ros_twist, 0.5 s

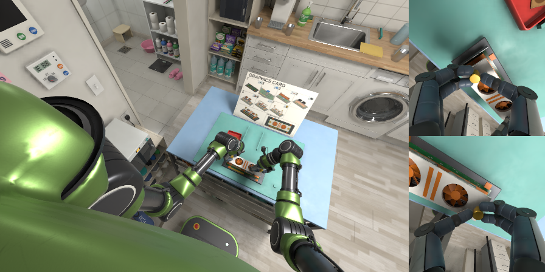R 517 -88 77, 0 0 -100, 57 -82 0, 10, tips 0 -15 130, 12 12 131, -12 13 131. L 521 76 77, -1 0 -100, 75 -66 -1, 9, tips 0 13 130, 12 -14 131, -12 -12 131. Base. Camera 96 32 948, 47 24 -85, 46 -89 0

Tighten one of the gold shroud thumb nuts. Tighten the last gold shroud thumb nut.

right_twist: {linear: {x: 0.006, y: -0.002, z: 0.001}, angular: {x: -0.01, y: 0.00, z: -2.18}}
right_gripper: {position: 0.000}
right_thumb: {thumb_x: 0.000, thumb_y: 0.015, thumb_z: -0.009}
right_index: {index_x: 0.000, index_y: -0.011, index_z: -0.004}
right_middle: {middle_x: 0.000, middle_y: -0.012, middle_z: -0.004}
left_twist: {linear: {x: -0.007, y: 0.000, z: 0.001}, angular: {x: 0.00, y: 0.01, z: -2.18}}
left_gripper: {position: 0.000}
left_thumb: {thumb_x: 0.000, thumb_y: -0.016, thumb_z: -0.010}
left_index: {index_x: 0.000, index_y: 0.011, index_z: -0.007}
left_middle: {middle_x: 0.000, middle_y: 0.010, middle_z: -0.005}
cmd_vel: {linear: {x: 0.000, y: 0.000}, angular: {z: 0.000}}
